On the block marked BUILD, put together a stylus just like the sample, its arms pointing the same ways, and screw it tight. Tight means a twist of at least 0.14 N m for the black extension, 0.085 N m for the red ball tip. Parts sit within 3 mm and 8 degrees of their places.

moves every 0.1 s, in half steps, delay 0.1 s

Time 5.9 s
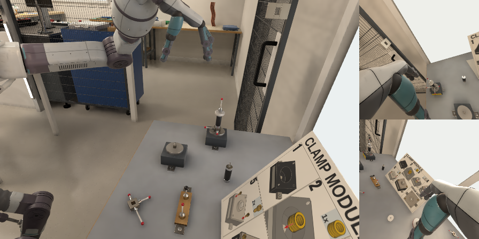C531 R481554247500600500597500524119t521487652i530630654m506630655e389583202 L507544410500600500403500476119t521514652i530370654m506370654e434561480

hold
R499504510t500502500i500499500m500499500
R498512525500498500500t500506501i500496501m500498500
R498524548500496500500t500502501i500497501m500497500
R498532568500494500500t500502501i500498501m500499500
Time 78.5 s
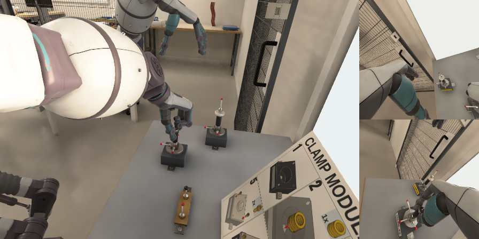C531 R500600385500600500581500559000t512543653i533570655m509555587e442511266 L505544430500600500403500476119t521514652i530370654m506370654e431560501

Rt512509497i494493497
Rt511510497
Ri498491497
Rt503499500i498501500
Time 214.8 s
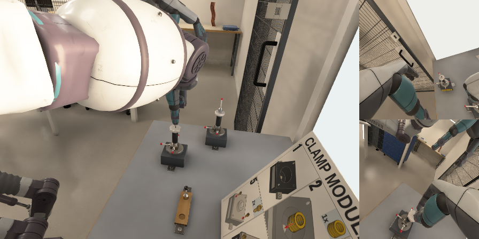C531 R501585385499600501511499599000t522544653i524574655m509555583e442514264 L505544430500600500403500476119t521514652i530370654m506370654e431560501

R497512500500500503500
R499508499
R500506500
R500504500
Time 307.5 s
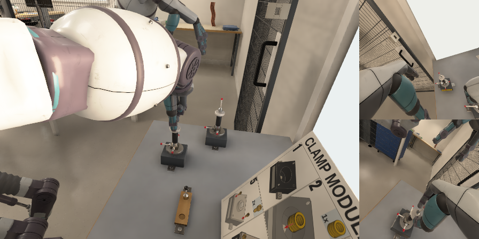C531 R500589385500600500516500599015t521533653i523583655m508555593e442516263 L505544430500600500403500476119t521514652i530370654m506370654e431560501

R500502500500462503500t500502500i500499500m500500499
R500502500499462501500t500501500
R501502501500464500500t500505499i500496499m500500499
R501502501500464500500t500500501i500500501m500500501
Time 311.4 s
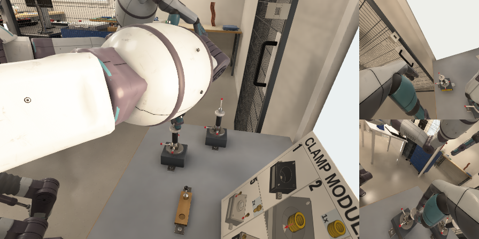C531 R501590385500600500468500595000t521544653i525572654m509555579e451525270 L505544430500600500403500476119t521514652i530370654m506370654e431560501

R499498499500508500500
R499498499500510500500
R499498499500514500500
R499498499500516500500
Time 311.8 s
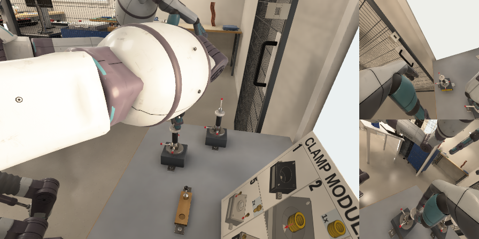C531 R501590385500600500473500596000t521544653i525572654m509555579e450525269 L505544430500600500403500476119t521514652i530370654m506370654e431560501

R499498499500518500500
R499498499500518500500
R497498500500520500500
R497500500501520499500
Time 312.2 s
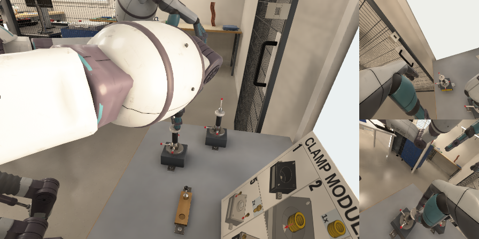C531 R501590385499600500485500599000t520545653i525572654m509555579e448523267 L505544430500600500403500476119t521514652i530370654m506370654e431560501

R500498500501520499500
R500498500500520500500t506518494m500501500
R500498500500520500500
R500498500499520499500
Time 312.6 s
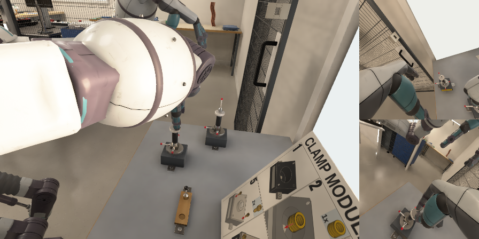C531 R501590385499600500499500600000t520545653i525572654m509556579e446521265 L505544430500600500403500476119t521514652i530370654m506370654e431560501

R500498500499522499500
R500498500500522500500
R499498499501520499500e489492489
R499498499501520499500
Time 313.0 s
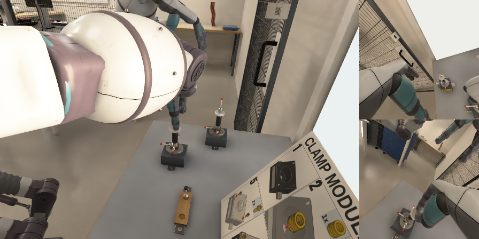C531 R501590385499600499512501599000t520545653i525572654m509556579e444518264 L505544430500600500403500476119t521514652i530370654m506370654e431560501

R500498500500520500500t508518494
R499498501500520500500
R499498501500520500500
R499498501500520500500
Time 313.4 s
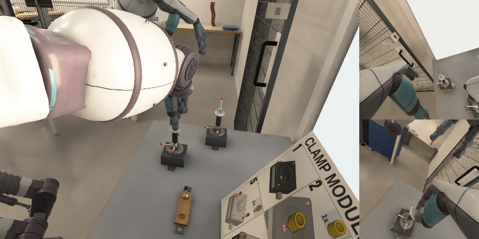C531 R501590385499600500527500596000t520545653i525572654m509556579e442515263 L505544430500600500403500476119t521514652i530370654m506370654e431560501

R499498501500520500500
R499498501499520499500
R497498500499518499500
R497498500499512499500
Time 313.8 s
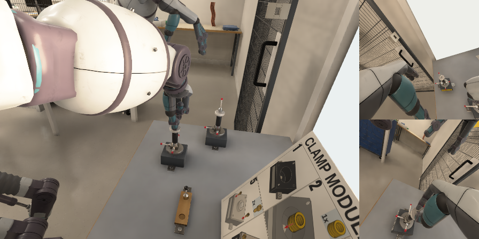C531 R501590385499600500540501591000t520544653i525571654m509556579e440511263 L505544430500600500403500476119t521514652i530370654m506370654e431560501

R500498500500508500500
R500498500500506500500
R500498500501508499500t509518494
R499500501500508500500
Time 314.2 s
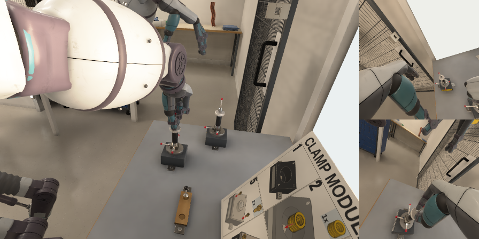C531 R501590385499600500546500589000t520544653i525572654m509556579e439508264 L505544430500600500403500476119t521514652i530370654m506370654e431560501

R499500501500508500500
R499500501500506500500
R499498501500506500500
R500500500500506500500
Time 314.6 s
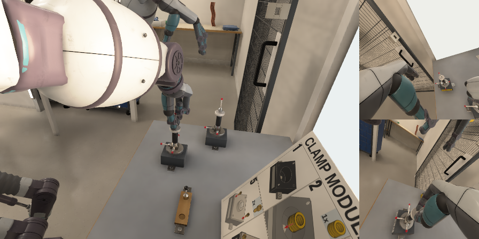C531 R501590385500600500550500587000t521544653i525572654m509556579e438507264 L505544430500600500403500476119t521514652i530370654m506370654e431560501

R499500501499508499500
R499500501499508499500t509518494i501485495
R499498501500508500500
R499500501500506500500
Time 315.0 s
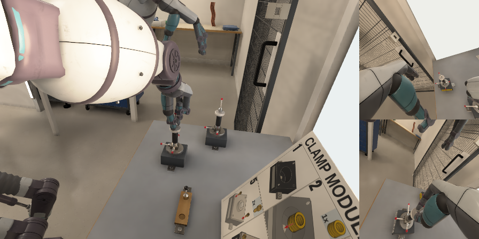C531 R501590385500600500554500584000t521544653i524572654m509556579e438505265 L505544430500600500403500476119t521514652i530370654m506370654e431560501

R499500501500506500500
R499500501500508500500
R499500501500508500500
R499500501500508500500
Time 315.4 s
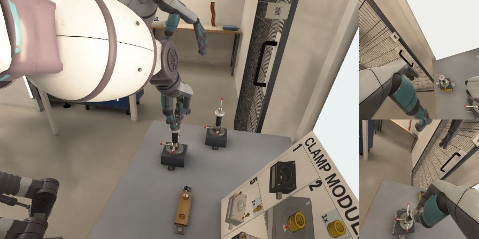C531 R501590385500600500558500581000t521544653i524572654m509556579e437503265 L505544430500600500403500476119t521514652i530370654m506370654e431560501

R499500501500510500500
R496500501500514500500
R496498501499518501500
R497498503499520501500
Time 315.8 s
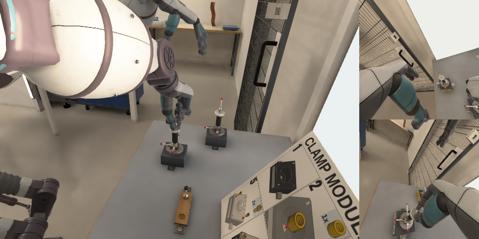C531 R501590385500600500564500577000t521544653i524572654m509556579e436501266 L505544430500600500403500476119t521514652i530370654m506370654e431560501

R497500503499522499500
R497498503499522499500
R497498503500520500500
R499500501500520500500
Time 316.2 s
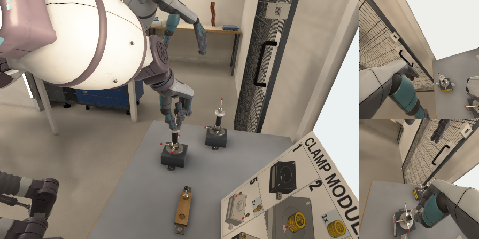C531 R501590385500600500575500567000t521544653i524572655m509556579e436496269 L505544430500600500403500476119t521514652i530370654m506370654e431560501

R499498501500520500500
R499498504499522499500
R500498503499518499500
R500498503500512500500
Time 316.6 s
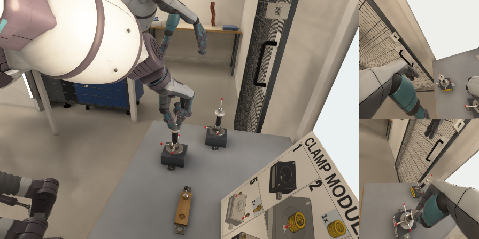C531 R501590385500600500583500556000t524544653i524572655m509556579e435493271 L505544430500600500403500476119t521514652i530370654m506370654e431560501

R501498501500508500500
R501498501500508500500
R500498500500508500500
R500498500500508500500
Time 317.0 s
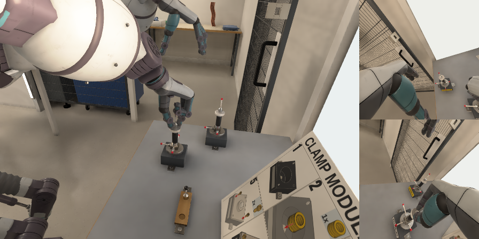C531 R501590385500600500586500551000t524544653i524572655m509556579e435492273 L505544430500600500403500476119t521514652i530370654m506370654e431560501

R501500501500506500500t504518494
R501500501500506500500
R500498500500506500500t500516495i502487495
R500498500499508499500t500518494i502485494e503502503
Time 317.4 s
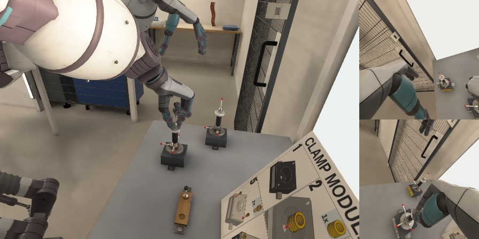C531 R501590385500600500588500547000t527544653i524571654m509556579e436491274 L505544430500600500403500476119t521514652i530370654m506370654e431560501

R500500500499508499500
R501500499500508500500t500515495i502487495e506510497
R501498499500508500500t500517495i502486495e507514496
R501500499500508500500t501518494i503485494e508518494
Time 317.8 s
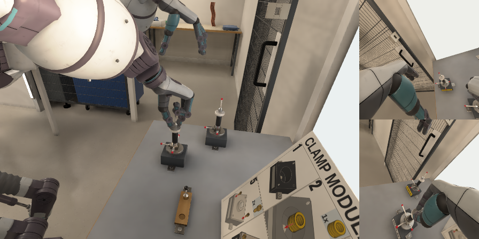C531 R500590385500600500590500543000t525544653i524572654m509556579e436492274 L505544430500600500403500476119t521514652i530370654m506370654e431560501

R503500500500506500500i503484494
R501500499500504500500
R501498499
hold
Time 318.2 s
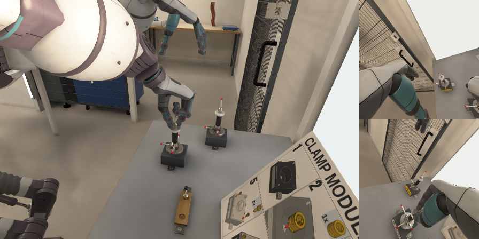C531 R500590385500600500592500539000t525544653i525571654m509556579e437494273 L505544430500600500403500476119t521514652i530370654m506370654e431560501

hold
Rt500512496i501489496
Rt500504499i500497499
Rt500499500i500501500
hold
Ri500501500
Rt500500499
Rt500497500i500503500
Ri500503500
hold
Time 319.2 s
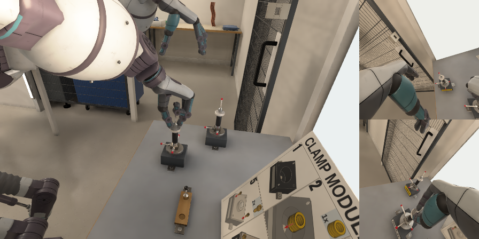C531 R501590385500600500592500539004t525541653i525574654m509556579e437494273 L505544430500600500403500476119t521514652i530370654m506370654e431560501

Rt499498500m500499505
R500500500500498500500t497498500i499502500m500498509
R500500500500492500500m500498509
R500500500500484500500t498498500i499503500m500498505
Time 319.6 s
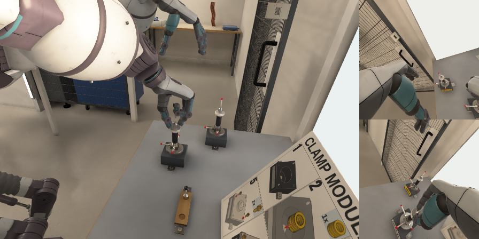C531 R501590385500600500592500539007t525539653i524577654m509555582e437494273 L505544430500600500403500476119t521514652i530370654m506370654e431560501

R500500500500474500500t499498500m500499504
R500498500500466500500t499498500i499502501m500500503
R500498500501462501500t499498500
R500498500501462501500i499501500m499501502e500530475
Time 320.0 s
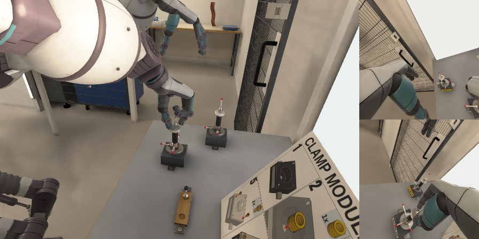C531 R501589385500600499585500553010t522536653i523580655m509553590e436496270 L505544430500600500403500476119t521514652i530370654m506370654e431560501

R501500499500462500500
R500500500500462500500
R500498500501462501500t500499500i500501500m500501501
R500498500501462501500i500502500
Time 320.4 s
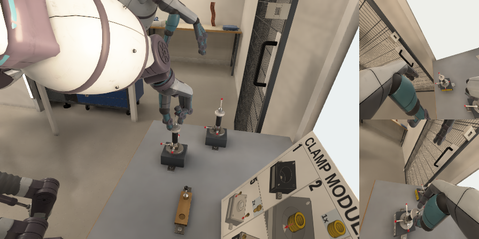C531 R501589385500600499567500574012t522535653i523581655m508554592e437501266 L505544430500600500403500476119t521514652i530370654m506370654e431560501

R500498500501462501500t500498500
R501500499501462501500
R501502501501462501500t500499500
R501502501500462500500
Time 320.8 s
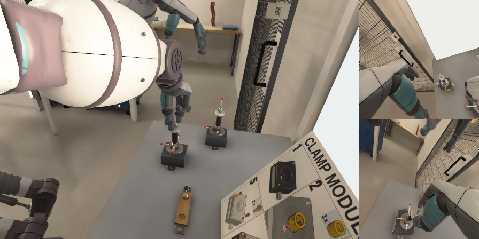C531 R500589385500600500546500589015t521533653i523583655m508555593e439509263 L505544430500600500403500476119t521514652i530370654m506370654e431560501

R501500501500462500500
R500500500500462500500
R500500500501464501500
R501500501500464503500
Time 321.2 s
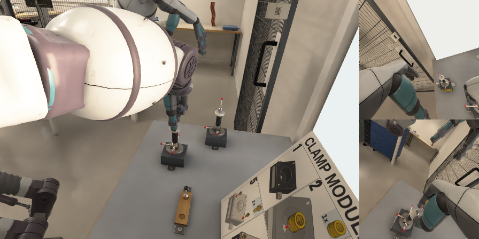C531 R501589385501600500521500598015t521533653i523583655m508555593e442517263 L505544430500600500403500476119t521514652i530370654m506370654e431560501

R501500501499462501500
R501500501499462501500
R500502500500462500500
R500500500500462500500
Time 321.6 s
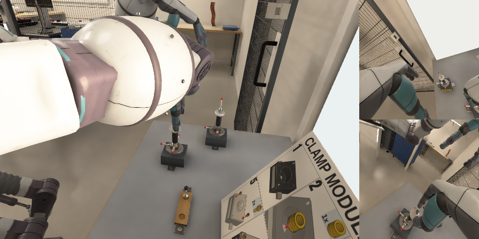C531 R501589385500600500495500600015t521533653i523583655m508555593e446522265 L505544430500600500403500476119t521514652i530370654m506370654e431560501

R500502500500462500500
R501502501499462501500t500501500i500499500
R501502501499462501500
R501502501499464501500t500502500i500498500
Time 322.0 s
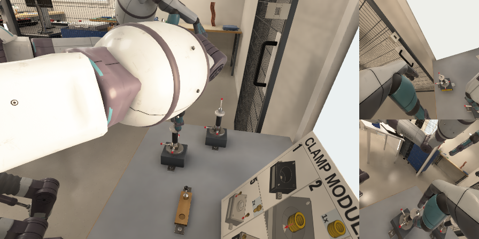C531 R501589385500600501472500596015t521533653i523583655m508555593e451526269 L505544430500600500403500476119t521514652i530370654m506370654e431560501

R500500500499464501500t500504499i500497499m500500499
R500502500499462501500t500502500i500498500m500499500
R500502500500462500500t500503499i500497499m500500499
R500502503500462500500t500500501i500500501m500500501
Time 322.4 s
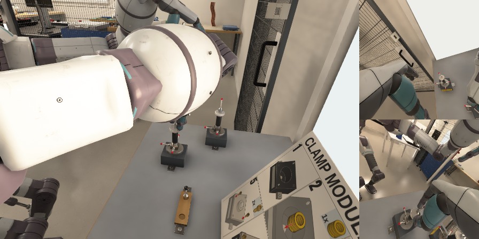C531 R501589385500600500448500585011t522536653i523580654m508555593e455528275 L505544430500600500403500476119t521514652i530370654m506370654e431560501

R501502501497464500500t500501500i500499500m500501500
R501502501497464500500t500506499i501495499m500500498
R500502500499470501500t500501500i500499500m500499500
R499502501500478500500m500500501
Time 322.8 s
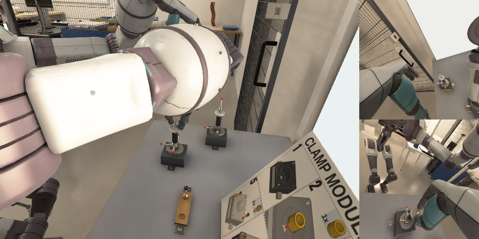C531 R501589385500600500426500567008t522538653i524578654m508555592e459529282 L505544430500600500403500476119t521514652i530370654m506370654e431560501

hold
hold
hold
hold
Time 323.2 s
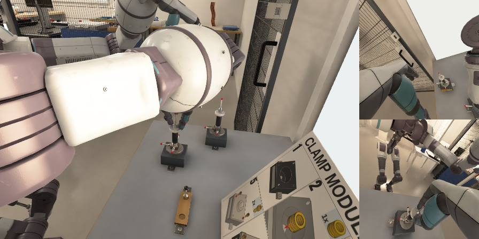C531 R501590385500600500419500559008t521538653i523578655m508555593e460529285 L505544430500600500403500476119t521514652i530370654m506370654e431560501

hold
Rt500501500i500498500
Rt500504499i500496499m500500499
R499500499t500501500i500499500m500500499
Rt500504500i501497500m500499500
Ri500497500
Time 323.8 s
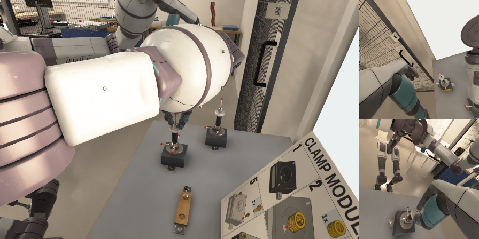C531 R501590385500600500419500559005t522540653i524576655m508555592e460529285 L505544430500600500403500476119t521514652i530370654m506370654e431560501

Rt500504500i501496500
Rt499500500i499500500
Rt500507498i501493498m500501498
Rt501514495i502487495m500499496
Rt502518494i503482494m500499496
Rm500500496
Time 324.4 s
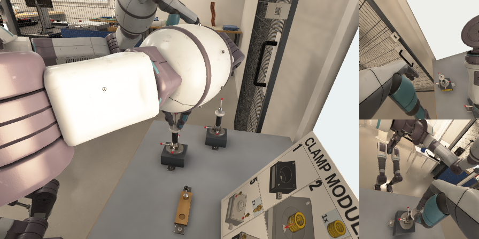C531 R501590385500600500419500559000t521543653i524573655m508554592e460529284 L505544430500600500403500476119t521514652i530370654m506370654e431560501

Rm500500496
Rm500500496
Rt503517494m500500496
hold
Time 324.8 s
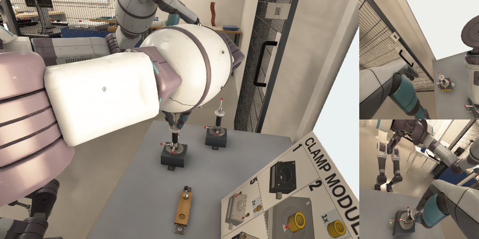C531 R501590385500600500419500559000t521544653i524572654m509554586e460529284 L505544430500600500403500476119t521514652i530370654m506370654e431560501

Rm500500496
hold
Rm500501497
hold
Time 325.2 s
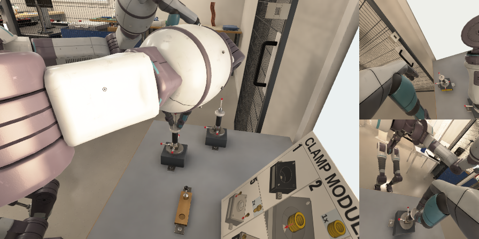C531 R501590385500600500419500559000t521544653i524572655m509554581e460529284 L505544430500600500403500476119t521514652i530370654m506370654e431560501

hold
R500500500500504500500m500501498
R500500500500508500500
R500500500500514500500
R500500500500518500500
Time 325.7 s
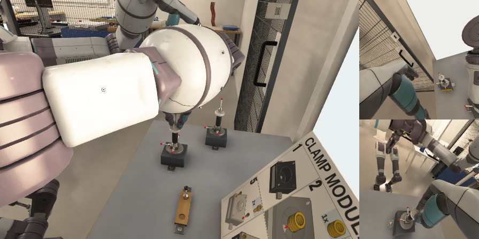C531 R501590385500600500421500561000t521544653i524572655m509556579e460529284 L505544430500600500403500476119t521514652i530370654m506370654e431560501

R500500500500522500500
R500500500500524500500t503514495i502487495
R499500501500524500500t502509498i501492498
R499500501500526500500t503507498i501494498
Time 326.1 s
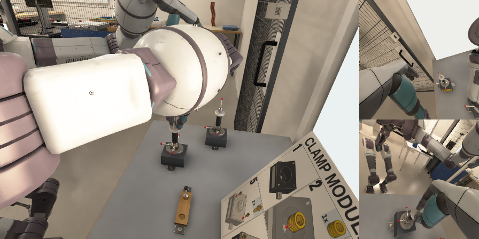C531 R501590385500600500431500572000t521544652i524572654m509556578e458528281 L505544430500600500403500476119t521514652i530370654m506370654e431560501

R499500499500528500500i501495498
R500500497501528499500
R501500499501526499500
R501498499501526499500t504510498i501493498e485502475
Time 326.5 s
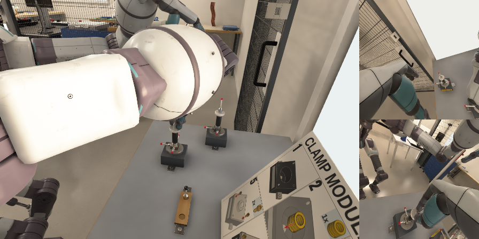C531 R501590385499600499445500583000t520543653i525572654m509556578e455527276 L505544430500600500403500476119t521514652i530370654m506370654e431560501

R500498500500528500500i501492498
R500500500500528500500
R500500500500528500500t504510497
R500500500501528499500t505512496i501491497
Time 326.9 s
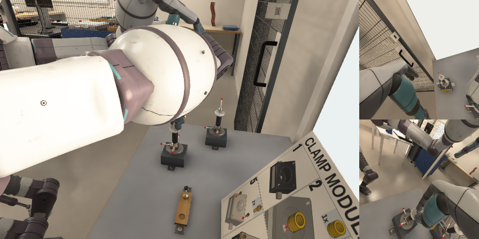C531 R501590385500600499459500591000t520544653i525572654m509556578e452527272 L505544430500600500403500476119t521514652i530370654m506370654e431560501

R500500500501528499500t505513496i501489496
R500500500501526499500t506515496i502488496
R499500499500526500500t506516495i502486495
R497500500500528500500t506517494i502485494
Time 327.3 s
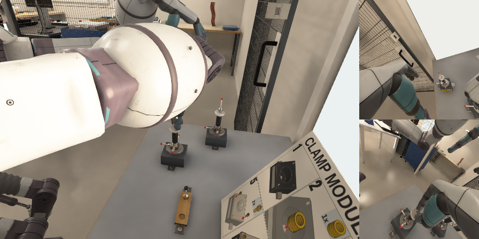C531 R501590385500600500478500597000t520544653i524572654m509556578e449525268 L505544430500600500403500476119t521514652i530370654m506370654e431560501

R497500500500528500500
R499500499501528499500t507517494i502486495
R499500499500526500500
R499498499500528500500
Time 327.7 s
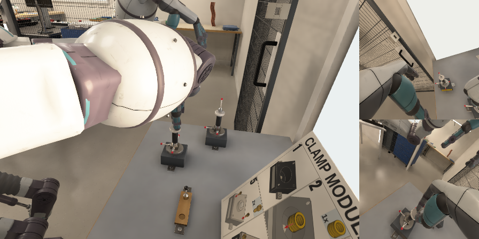C531 R501590385500600500499500600000t519544652i524571654m509556578e446522265 L505544430500600500403500476119t521514652i530370654m506370654e431560501

R500500500500528500500
R500498500501528499500
R497498500501526499500t509517494
R497498500499526499500
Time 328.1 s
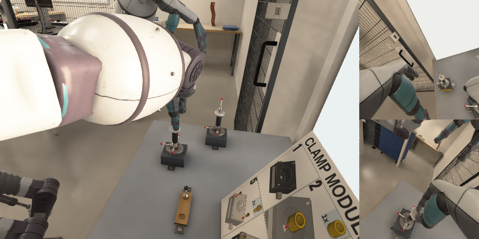C531 R501590385499600500515500599000t518544652i524571654m509556578e443518263 L505544430500600500403500476119t521514652i530370654m506370654e431560501

R497498500499520499500
R494498500500514500500
R494498500500510500500
R496498499500510500500
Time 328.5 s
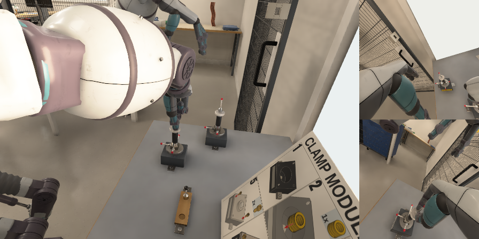C531 R501590385500600500531500595000t519545652i524572654m509556578e441514263 L505544430500600500403500476119t521514652i530370654m506370654e431560500

R497498500499510499500t510517495
R497498500499510499500
R496498501500516500500
R494500500500522500500e492478503
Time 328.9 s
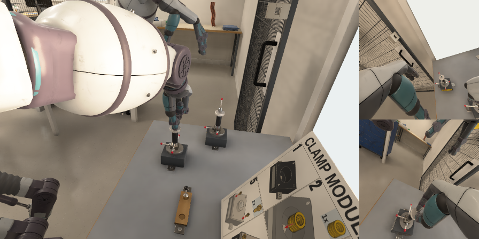C531 R501590385500600500537500593000t519545652i524572654m509556578e440511263 L505544430500600500403500476119t521514652i530370654m506370654e431560501

R496498501500526500500
R496498501500528500500
R496498501500528500500
R497500500499528499500
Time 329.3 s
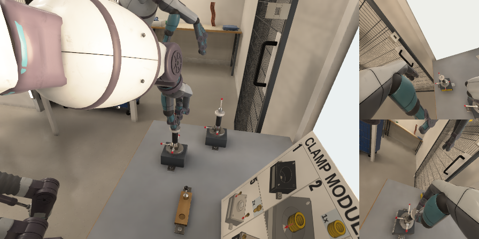C531 R501590385500600501551500586000t520545652i524572654m509556578e438506264 L505544430500600500403500476119t521514652i530370654m506370654e431560501

R499500501499526499500
R499500501499528499500
R499500501499528501500
R500500500499528499500t504514495i502488496
